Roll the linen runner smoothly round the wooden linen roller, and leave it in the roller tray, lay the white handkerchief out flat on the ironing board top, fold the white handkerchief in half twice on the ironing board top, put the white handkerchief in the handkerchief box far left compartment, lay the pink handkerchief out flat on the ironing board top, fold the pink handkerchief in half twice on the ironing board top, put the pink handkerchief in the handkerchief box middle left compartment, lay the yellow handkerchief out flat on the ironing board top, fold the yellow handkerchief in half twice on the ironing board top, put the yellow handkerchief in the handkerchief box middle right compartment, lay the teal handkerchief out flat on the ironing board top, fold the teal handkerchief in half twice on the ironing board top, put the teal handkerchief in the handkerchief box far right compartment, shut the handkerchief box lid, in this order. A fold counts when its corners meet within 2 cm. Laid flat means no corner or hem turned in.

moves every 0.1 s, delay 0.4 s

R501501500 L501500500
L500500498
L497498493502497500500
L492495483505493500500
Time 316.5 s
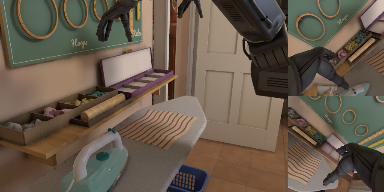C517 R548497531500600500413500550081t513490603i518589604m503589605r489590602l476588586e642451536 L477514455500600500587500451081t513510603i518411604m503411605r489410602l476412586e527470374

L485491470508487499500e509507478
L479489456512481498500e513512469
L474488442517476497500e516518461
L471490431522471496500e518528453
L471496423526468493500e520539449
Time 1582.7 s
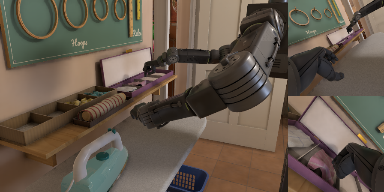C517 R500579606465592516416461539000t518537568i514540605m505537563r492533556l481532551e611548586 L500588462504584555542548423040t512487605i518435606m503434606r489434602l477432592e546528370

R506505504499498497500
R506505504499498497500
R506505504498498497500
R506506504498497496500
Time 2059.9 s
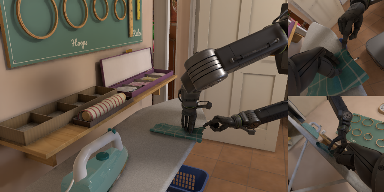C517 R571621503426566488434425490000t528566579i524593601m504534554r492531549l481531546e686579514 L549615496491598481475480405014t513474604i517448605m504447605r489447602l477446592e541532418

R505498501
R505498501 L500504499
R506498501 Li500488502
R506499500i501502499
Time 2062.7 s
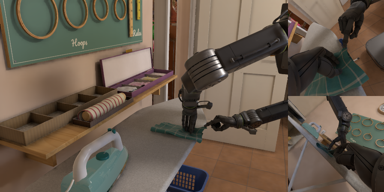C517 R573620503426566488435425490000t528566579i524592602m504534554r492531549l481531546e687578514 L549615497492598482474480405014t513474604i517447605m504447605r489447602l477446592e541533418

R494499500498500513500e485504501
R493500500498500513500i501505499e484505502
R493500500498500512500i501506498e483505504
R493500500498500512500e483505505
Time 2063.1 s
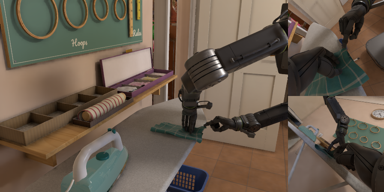C517 R571620502419558487443418492000t528566579i524591602m504534554r492531549l481531546e683578510 L549615497492598482475481405014t513474604i518448605m504447605r489447602l477446592e541533418

R493499499498500512500i501507497e482505505
R493499500498500512500e482505506
R493499500499500511500i501509496e482504507
R494499501499500511500
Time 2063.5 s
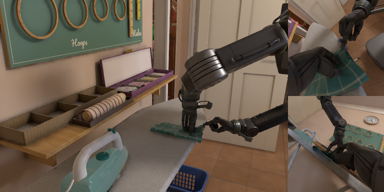C517 R569620502413547486454412493000t528566579i524590604m504534554r492531549l481531546e679580511 L549615497492598482475481405014t513474604i518448605m504447605r489447602l477446592e541533418

R494499502498500510500i501510495
R493499502498500510500
R492499502498500510500i501511495e480503509
Ri501512495e485503508 L499509498i500491502
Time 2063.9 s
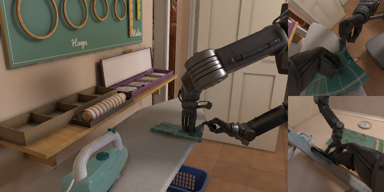C517 R566619502408536486464407495000t528566579i524589603m504534554r492531549l481531546e673581512 L549615497492598482475481405014t513474604i518448605m504447605r489447602l477446592e541533418

Ri501513495
hold
Ri501513494 L499508498
Ri502514493
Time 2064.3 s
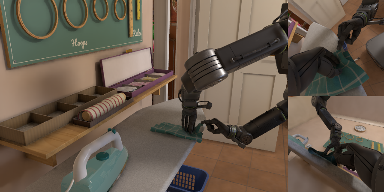C517 R564618502405527485473404496000t528566579i524589603m504534554r492531549l481531546e667582514 L549615497492598482475481405014t513474604i517448605m504447605r489447602l477446592e541533418

hold
Ri502514493 Li500490503
R501498501i501514493
R501497500i501515493
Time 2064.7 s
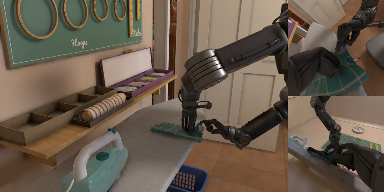C517 R563618502404524485476403497000t528566579i524589603m504534554r492531549l481531546e665583515 L549615497492598482475481405013t513474604i518448605m504447605r489447602l477446592e541533418

Re503500504 Li500489502
R502496499
hold
R503496499e504501507 Li500488502
R503496499i502516492e504501508
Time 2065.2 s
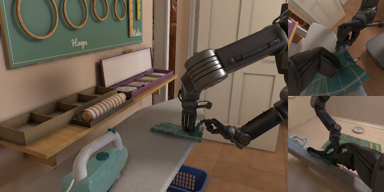C517 R563618502404524485476403497000t528566579i524591602m504534554r492531549l481531546e665583515 L549615497492598482475481405013t513474604i517449606m504447605r489447602l477446592e541533418

R502495500i502517492e504501509
R502494500i502518492e504501508 Li500488501
R502494500i502519491e504501508
R502494500500499502500i502516492e504501507
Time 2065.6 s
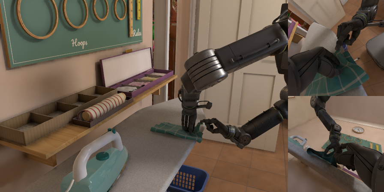C517 R563617502404524485476403497000t528566579i524589603m504534554r492531549l481531546e666583516 L549615497492598482475481405013t513474604i517448606m504447605r489447602l477446592e541533418

R501497500i499492504e502501507
R500498500i499487507e502500506
R500498500i499488506 L499508498i501488503
R501498500 L499509498
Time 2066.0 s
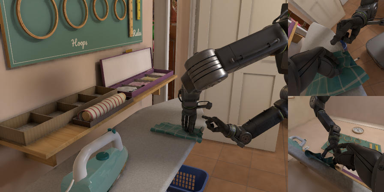C517 R564615502404523485477403497000t528566579i526607595m504534554r492531549l481531546e668583519 L549615497491598482475480405014t513474604i517447605m503447605r489447602l477446592e541533418

R501498501
R501498501i500499500
R500499501
hold
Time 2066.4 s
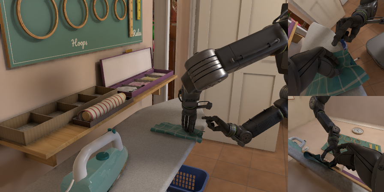C517 R564614502404523485478403496000t528566579i524594602m504534554r492531549l481531546e668583521 L549615497491598482475480405014t513474604i518447605m503447605r489447602l477446592e541533418

L499508497
hold
hold
L499509498
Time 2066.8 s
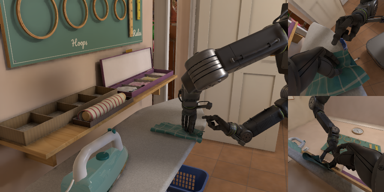C517 R564613502404523485478403497000t528566579i524592602m504534554r492531549l481531546e669583521 L549615497491598482475481405014t513474604i518448605m504448605r489447602l477446592e541533418

hold
L499509498
R498502500
Li501487503
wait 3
R503501501500500497500 L499508497
R507500502501501494500 L499506497
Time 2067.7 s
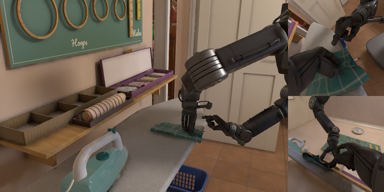C517 R564613502404523485478403497000t528566579i524593602m504534554r492531549l481531546e669583521 L549615497491598482475481405014t513474604i518448605m504447605r489447602l477446592e541533418

R510499503501501492500 L499504498
R512498503501501491500 L499501498i500487502
R512497504501500491500 L499499499
R512496504502500490500 L499496499t500501500i500488501m500499500r500499500l500499500
R512495505502501488500 L498493499500498500500
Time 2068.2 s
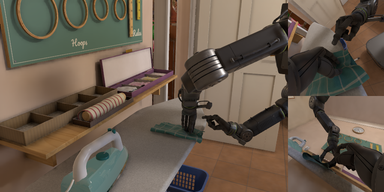C517 R565613502405526485474403496000t528566579i524593602m504534554r492531549l481531546e670583521 L549615497492598482475480405014t513474604i518447606m504447605r489447602l477446592e541533418

R512494506502501485500 L496490498501495499500t500502500i500493499m500499500r500498500l500498500
R512493506502502483500 L491487495502493499500i500502499m500499500
R512492506502502482500 L485485491502492498500i500508498m500499500
R512490506502502482500 L480484488502492498500i500509499m500499500
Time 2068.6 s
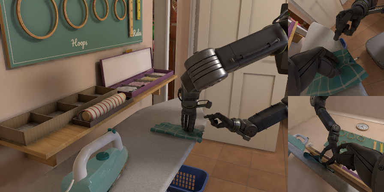C517 R568613503408536486465407495000t528566579i524593602m504534554r492531549l481531546e678582522 L548614496491598481475480405019t513474604i518439607m503447605r489447602l477445592e541532418

R511490507503502482500 L477484486502492498500t500501500m500498500r500499500l500499500
R510490507503501482500 L475485486503492498500m500499500
R509490508503501482500 L474485487503492498500t500502501i500500499m500498500r500498500l500498500
R507490509502502483500 L473486487502491499500i500499500m500499500
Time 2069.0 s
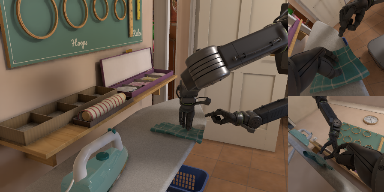C517 R572611505415552488448415494000t528566579i524593602m504534554r492531549l481531546e687579523 L545610494494598482481481404020t512476604i518440606m503446605r489445602l477443592e541530415

R506491511502502484500 L473487487502490500500t500502500m500499500r500498500l500498500
R504492511501502484500 L473488486501489500500m500499500
R502492512501502484500 L473490485502489500500i500499500
R500493511501502484500 L472491484502489500500t500501500m500499500
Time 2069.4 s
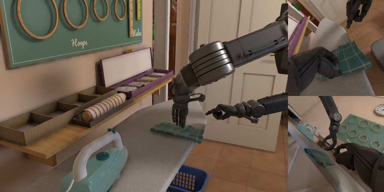C517 R575608508427568491433426492000t528566579i524593602m504534554r492531549l481531546e693577525 L538605490498599485489485402020t512477605i518444605m503444605r489444602l477442592e542527409

R498493511502502485500 L470492484502489500500t500502500i500498500m500498500r500499500l500498500
R497493510502501485500 L468494483501489501500
R496493510502501486500 L468496484501489501500m500499500
R497495508501501489500 L476497488501492501500
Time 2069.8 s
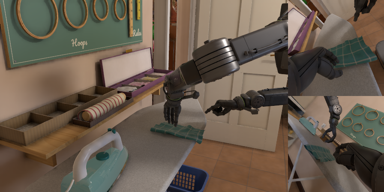C517 R576606511440579493421439493000t528566579i524593602m504534554r492531549l481531546e695577527 L529601486500599486500486401023t512478604i518443606m503443605r489442603l477441592e543524404

L486499493501495500500
hold
L499501498500499500500
R501501500
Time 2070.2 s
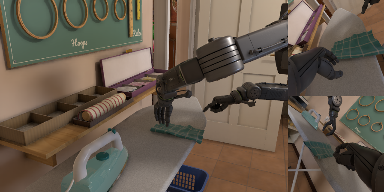C517 R576604514453588496412452493000t528566579i524593602m504534554r492531549l481531546e691578530 L520599481501599488512488401026t512480604i518441606m503441605r489441603l477439592e545522401

hold
hold
hold
hold
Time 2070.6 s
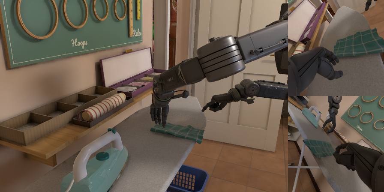C517 R575603515456590496410456493000t528566579i524593602m504534554r492531549l481531546e689579531 L517598480501599489515489402026t512480604i518441606m503441605r489441603l477439592e545522400

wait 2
L503501512496505501500e492498514
L504502523493511501500e486499527
R501501500 L505503532490515501500
L506505535489517501500
L506507534489518501500
L507508532489518501500
L506509530488519501500
